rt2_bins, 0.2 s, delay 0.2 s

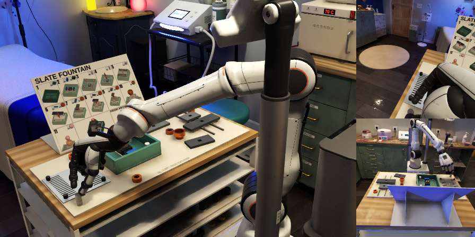R 481 325 73, 2 45 -89, 100 0 2, 11, tips 21 43 176, 22 90 178, 9 61 105, -14 57 94, -30 55 85. Base. Camera -447 727 740, 68 -59 -43, -67 -74 -5

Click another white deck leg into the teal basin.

0 128 129 122 129 126 128 226 128 128 128 128 128 128 128 128 128 128 128 128 128 128 128 128 128 128
